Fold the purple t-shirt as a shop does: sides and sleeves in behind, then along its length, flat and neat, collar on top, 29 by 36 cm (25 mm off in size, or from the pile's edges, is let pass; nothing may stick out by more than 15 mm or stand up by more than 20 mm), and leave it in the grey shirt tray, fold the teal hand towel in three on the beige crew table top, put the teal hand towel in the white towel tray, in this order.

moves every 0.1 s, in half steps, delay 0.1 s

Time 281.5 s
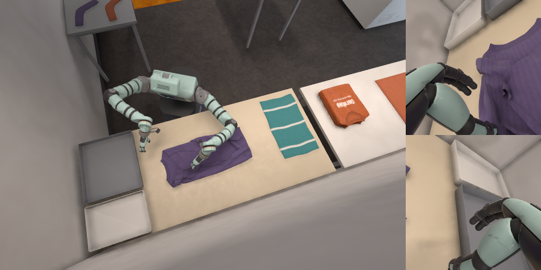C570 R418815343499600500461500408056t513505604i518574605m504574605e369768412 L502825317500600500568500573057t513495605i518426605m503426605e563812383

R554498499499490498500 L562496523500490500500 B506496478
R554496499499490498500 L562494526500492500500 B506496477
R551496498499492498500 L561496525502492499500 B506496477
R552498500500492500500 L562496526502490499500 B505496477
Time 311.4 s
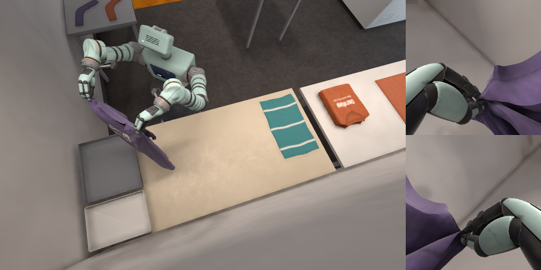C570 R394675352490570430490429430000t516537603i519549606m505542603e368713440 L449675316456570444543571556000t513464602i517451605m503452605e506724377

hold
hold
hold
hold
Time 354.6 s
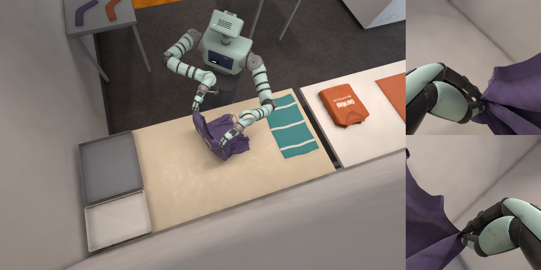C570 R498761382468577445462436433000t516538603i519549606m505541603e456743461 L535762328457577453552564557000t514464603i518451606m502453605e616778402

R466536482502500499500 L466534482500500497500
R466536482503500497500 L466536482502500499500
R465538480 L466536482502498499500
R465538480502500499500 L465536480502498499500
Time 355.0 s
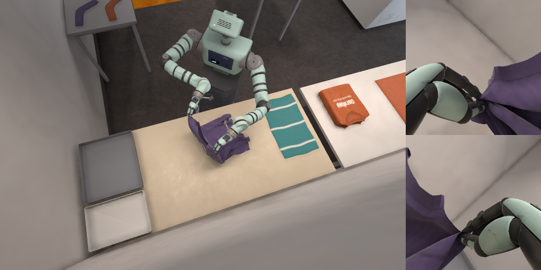C570 R489772376469579447461439432000t516538603i519549606m505541603e452749462 L527772322458579455553562558000t514464603i518451606m502453605e608780401

R465536480 L465536480500498497500
R465538480500500497500e493514504 L466536482500498497500
R465538480502500499500e494516502 L466538482502498499500
R466536482502500499500e496524498 L466536482502498499500
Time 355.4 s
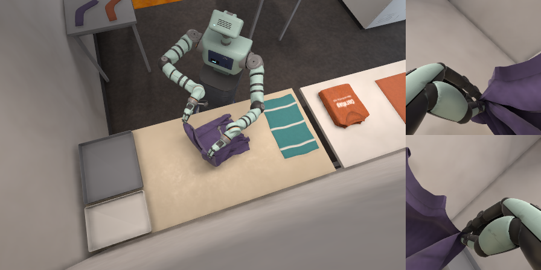C570 R481781370470580448460440431000t516538603i519549606m505541603e450753462 L519781317460580455553560560000t514464603i518452606m502453605e598781401

R467538480502500499500e497520500 L465538480502498499500
R467534480502500499500e500520497 L467534480502498499500
R481520490e498512501 L482518492
hold
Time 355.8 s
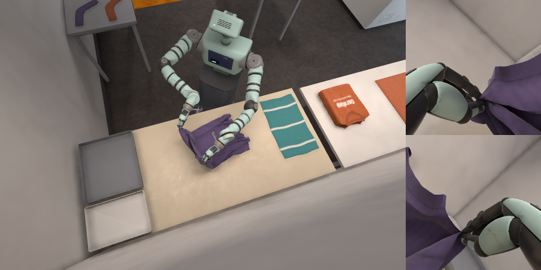C570 R475789366470581449459441430000t516538603i519549606m505541603e450757462 L513789312461581456553558561000t514464603i518452606m502453605e589780401

L502494506
hold
hold
R498498501
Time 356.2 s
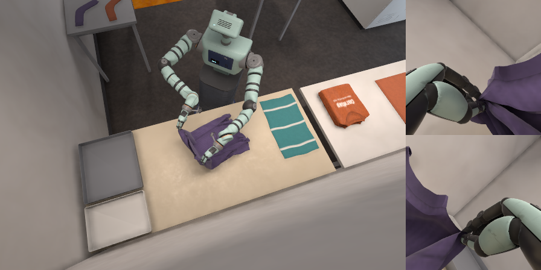C570 R475789366470581449460441430000t516538603i519549606m505541603e450757462 L513789312461581456553559561000t514464603i518452606m502453605e589780401

L498496504
L497494505
hold
hold
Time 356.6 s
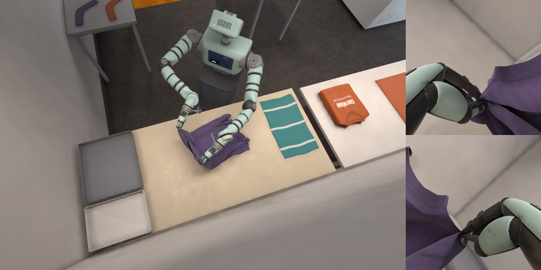C570 R475789366471581449460441430000t516538603i519549606m505541603e450757462 L512789312461581456553559561000t514464603i518452606m502453605e588779401

L501496504
hold
hold
hold
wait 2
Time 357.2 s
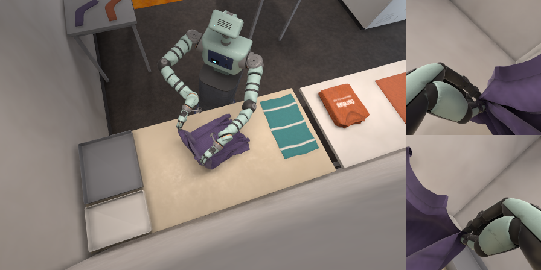C570 R475789366470581449460441430000t516538603i519549606m505541603e450757462 L512789312461581456553559561000t514464603i518452606m502453605e588779401

R501496504
hold
R503496503 L502496506 B501499500
R504496505 L505496506 B502498500
R504498505 L505496506 B502498500
R505498506 L507496508 B502498500
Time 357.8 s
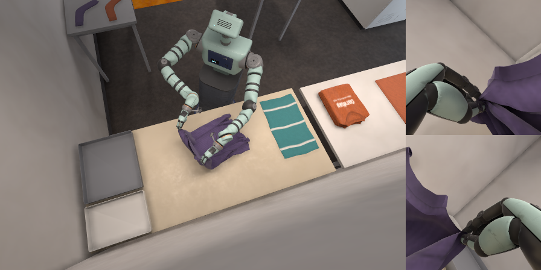C570 R475789366471581449460441430000t516538603i519549606m505541603e449757462 L512789312461581456553559561000t514464603i518452606m502453605e588780401

R509496508 L509496508 B503497500
R511496507 L512496508 B504496500
R511498507 L512496508 B504495500
R511498507 L511496509 B504495500
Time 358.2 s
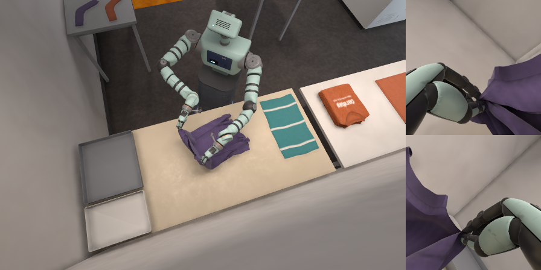C570 R475789366470581449460441430000t516538603i519549606m505541603e448757461 L513789312461581456553559561000t514464603i518452606m502453605e589781400

R512496508 L513496510 B505495500
R516496510 L516496510 B506494500
R518496508 L518496508 B506493500
R518498508 L518498508 B506493500
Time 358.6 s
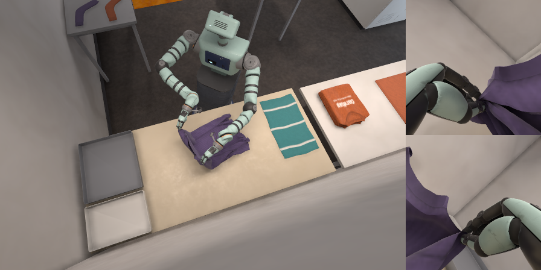C570 R475789366470581449460441430000t516538603i519549606m505541603e445758459 L513789312461581456553559561000t514464603i518452606m502453605e590783399

R519496510 L518496511 B507493500
R519496510 L520494512 B508492500
R521498509 L523496512 B508491500
R522498510 L522498510 B508491500
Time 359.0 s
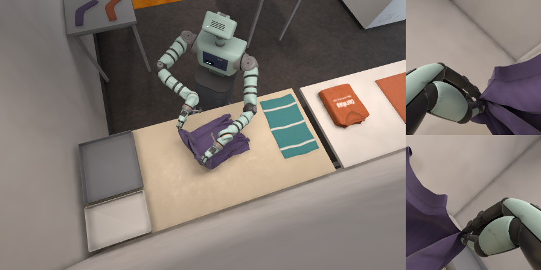C570 R475789366470581449460441430000t516538603i519549606m505541603e443758456 L513789312461581456553559561000t514464603i518452606m502453605e591785398

R523496512 L523496512 B509491500
R525496510 L525494513 B509491500
R526498512e513498491 L525498513 B509490500
R527498513e516494491 L526498512 B510489500
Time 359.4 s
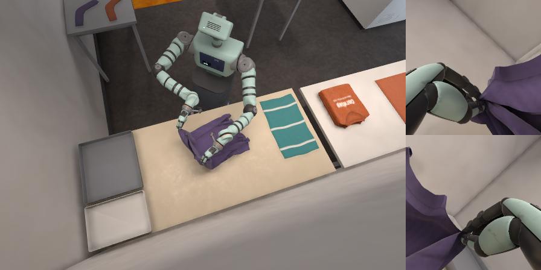C570 R475789366471581449460441430000t516538603i519549606m505541603e440759452 L513789312461581456553559561000t514464603i518452606m502453605e591787397

R526494512e516500491 L526496512 B510489500
R526496512 L526494512 B510489500
R529498512 L529496515 B511489500
R529496512 L530494514 B511489500
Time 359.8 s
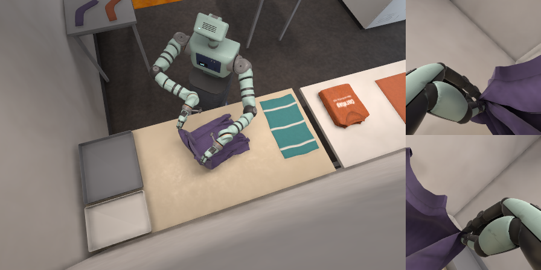C570 R475789366470581449460441430000t516538603i519549606m505541603e437759448 L513789312461581455553559561000t514464603i518452606m502453605e591788396

R530498514 L529498512 B511488500
R530496514 L529496512 B511488500
R529496515 L529496515 B511488500
R530496514 L530496514 B511488500
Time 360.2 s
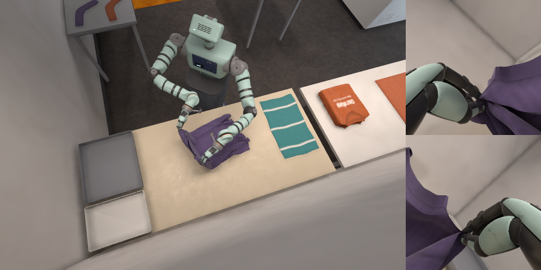C570 R475789366470581449460441430000t516538603i519549606m505541603e434760444 L513789312461581456553559561000t514464603i518452606m502453605e591788396

R532496512 L532496512 B511488500
R530498514e522500492 L530496514 B512488500
R530498514 L530496514 B512487500
R529496512 L532496512 B511487500
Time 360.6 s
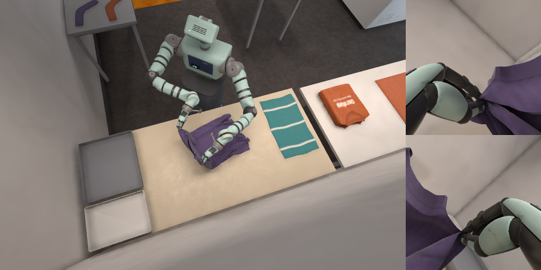C570 R475789366470581449460441430000t516538603i519549606m505541603e431761440 L513789312461581456553559561000t514464603i518452606m502453605e591788396

R530498514 L529496515 B511488500
R531496515 L531496515 B512488500
R533496514 L532496512 B512488500
R532498512 L530498511 B511488500
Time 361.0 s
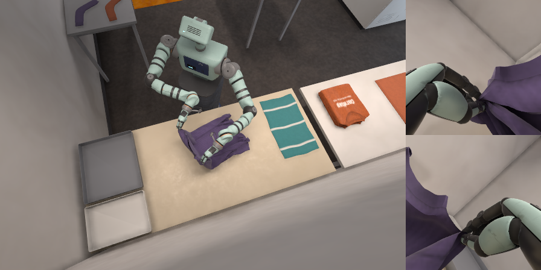C570 R475789366470581449460441430000t516538603i519549606m505541603e429763436 L513789312461581456553559561000t514464603i518452606m502453605e591788397

R529498512 L529498512 B511488500
R529496515e523498493 L529494515 B511488500
R529496515 L529494515 B511488500
R527496513 L527496513 B511488500
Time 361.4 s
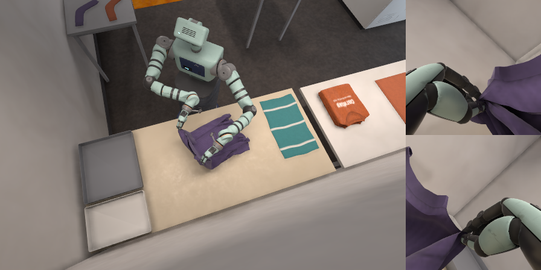C570 R475789366470581449459441430000t516538603i519549606m505541603e428763433 L512789312461581456553559561000t514464603i518452606m502453605e590787398

R527496513 L528496511 B511489500
R526496512 L528496511 B510489500
R529496512 L526496512 B510489500
R527496513 L525496513 B510490500
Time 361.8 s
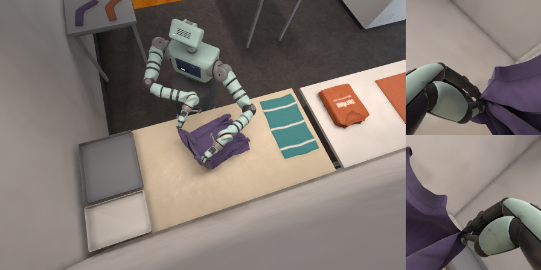C570 R475789366470581449460441430000t516538603i519549606m505541603e427765430 L512789312461581456553559561000t514464603i518452606m502453605e589785399

R523496512 L523496512 B509490500
R523498512 L525496510 B509490500
R523496512 L523496512 B509491500
R520496512 L520496512 B508492500
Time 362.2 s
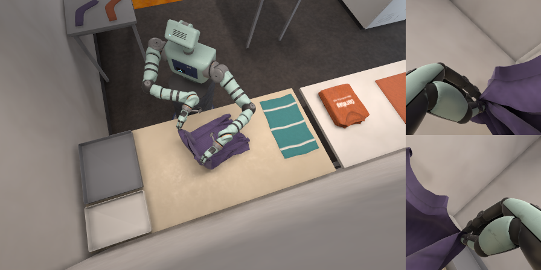C570 R475789366470581449459441430000t516538603i519549606m505541603e426766427 L512789312461581456553559561000t514464603i518452606m502453605e588783400

R520496512 L519498510 B507492500
R520496512 L521496509 B507492500
R519496510e518494500 L519494510 B507492500
R515498508 L515496511 B507493500
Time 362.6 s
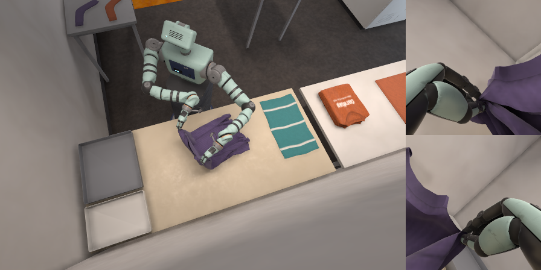C570 R475789366470581449460441430000t516538603i519549606m505541603e425766426 L512789312461581456553559561000t514464603i518452606m502453605e586781402

R513498510 L513496510 B506494500
R515498508 L514496507 B505494500
R515496508 L514496507 B505494500
R511496509 L512496508 B505495500
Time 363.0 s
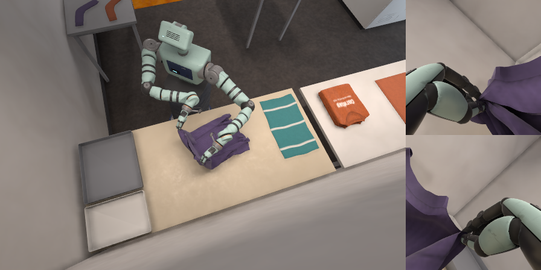C570 R475789366470581449460441430000t516538603i519549606m505541603e425766425 L512789312461581456553559561000t514464603i518452606m502453605e585780403

R508496509 L509496508 B504496500
R508496506 L508496506 B503497500
R508496506 L508496506 B503497500
R507496508 L505496506 B503497500
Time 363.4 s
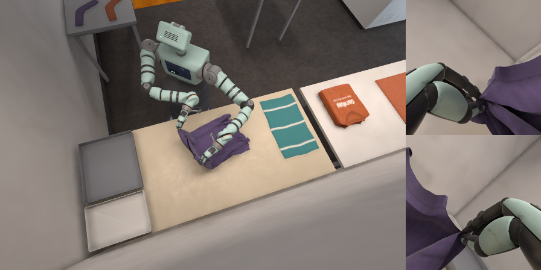C570 R475789366470581449460441430000t516538603i519549606m505541603e425767424 L512789312461581456553559561000t514464603i518452606m502453605e585779403

R502496506 L501496504
R501498504 L501496504 B501499500
hold
hold
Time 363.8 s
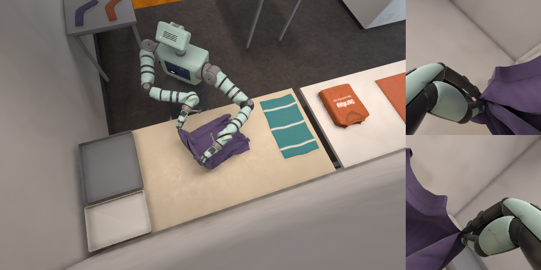C570 R475789366471581449460441430000t516538603i519549606m505541603e425767424 L512789312461581456553559561000t514464603i518452606m502453605e584779404

hold
hold
hold
hold
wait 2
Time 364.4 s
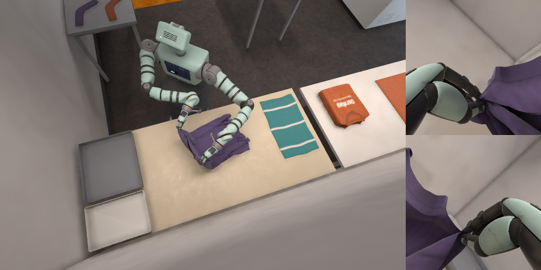C570 R475789366470581449460441430000t516538603i519549606m505541603e425767424 L512789312461581456553559561000t514464603i518452606m502453605e584779404

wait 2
R497500503 L497498503
R484512493502500499500e490482498 L484512493502500499500
R467526483503500497500e477480498 L469526482503502497500
R463532479503500497500e474504501 L462532477503502497500
R463534479505500496500 L463532479502500496500
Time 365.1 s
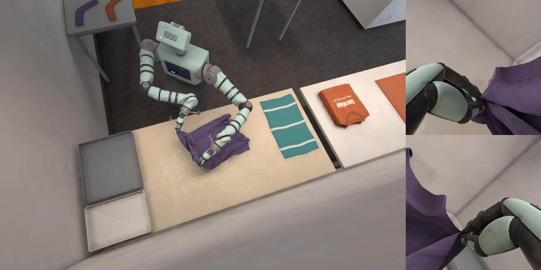C570 R470794363471582450459442429000t516538603i519549606m505541603e420766424 L508793309462582458554557562000t514464603i518452606m502453605e579784399

R463534479 L467532480502500496500
R466532482503500497500 L467532480503502497500
R466530482504500499500 L467532480503502497500
R466532482504500499500 L467530480502500496500
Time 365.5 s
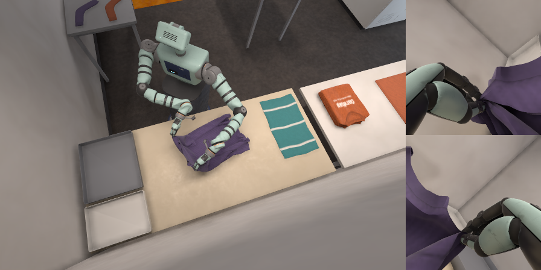C570 R463802357473584453458445428000t516538603i519549606m505541603e415768424 L500802303463584460556554562000t514464603i518452606m502453605e570789394

R466532482505500496500 L466530482502500496500
R467532480 L467532483503500497500
R469532482503498497500 L470532483503502497500
R470532483505498496500 L470530483502502496500
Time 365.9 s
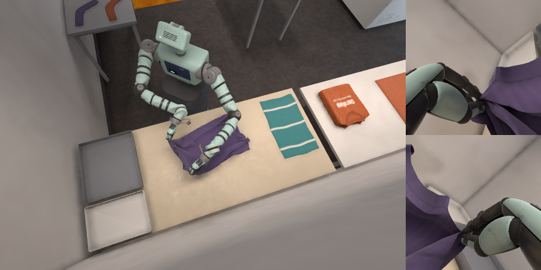C570 R456810352474586455457448426000t516538603i519549606m505541603e411771425 L493810299465586463558551563000t514464603i518452606m502453605e561792389

R470530483503500497500e491506502 L470532483502500496500
R469532485503500497500e493506501 L469532482503500497500
R469534482503500497500e494510502 L469532482503500497500t504470482
R469534482503500497500 L470532483502500496500
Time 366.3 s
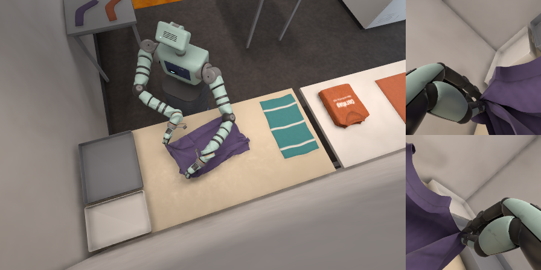C570 R448820347476588458456452424000t516538603i519549606m505541603e409773425 L486820293467588465560548564000t514464603i518452606m502453605e551795386

R470532483503500497500 L470532483502502496500
R473530487503500497500 L471530485
R484518493 L484516493502500499500
R494504500502500499500
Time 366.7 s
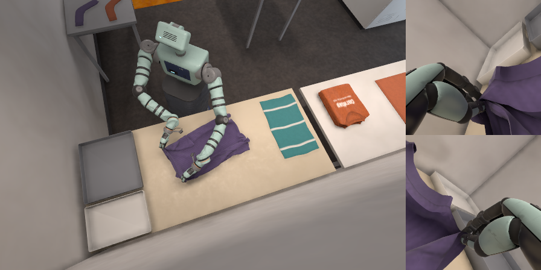C570 R443826343477589460456454423000t516538603i519549606m505541603e409776426 L481826289468589467562546564000t514464603i518452606m502453605e542796383

L500496506
hold
hold
R498496504
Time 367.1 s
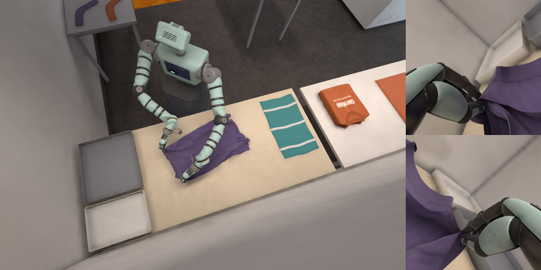C570 R443827343477589461456455423000t516538603i519549606m505541603e409776426 L481827290468589467562545564000t514464603i518452606m502453605e542796383

hold
hold
R498494504 L500492503
Re500500497 Le499504496
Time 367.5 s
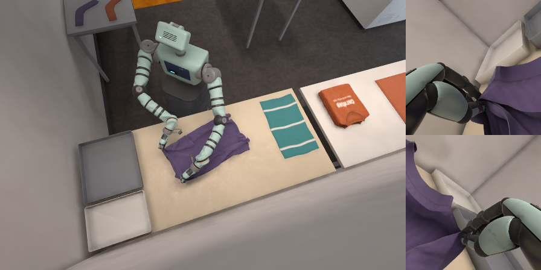C570 R443826343477589461455455423000t516538603i519549606m505541603e408775426 L481827289468589467562545564000t514464603i518452606m502453605e542796383

R500494503
Re493512492 L498494504e508514493
Re489516491 Le513518491
Re485520489 Le514524488
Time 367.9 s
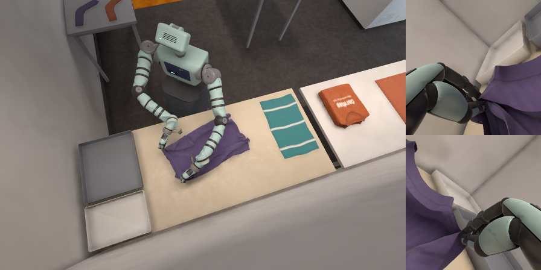C570 R443827343478589461456455423000t516538603i519549606m505541603e406777424 L481827290469589467562545564000t514464603i518452606m502453605e544799382

Re485520489 L500488503e514522488
R498492504e485524486 Le514526488
Re485526486 Le512528487
Re487526485 Le511528485
